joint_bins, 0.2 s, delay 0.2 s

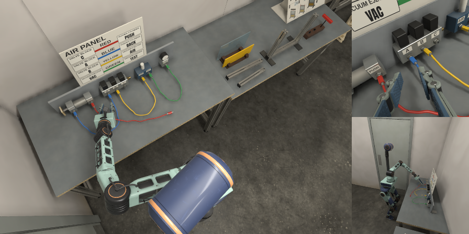R joints -84 71 -63 106 35 8 -134, 612 217 112, 76 -29 -58, -36 -93 1, 37. Torso joints 388. Base. Camera -42 223 1376, 30 -23 -93, -52 -85 4

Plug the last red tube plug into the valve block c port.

125 138 119 130 128 152 149 68 128 128 128 128
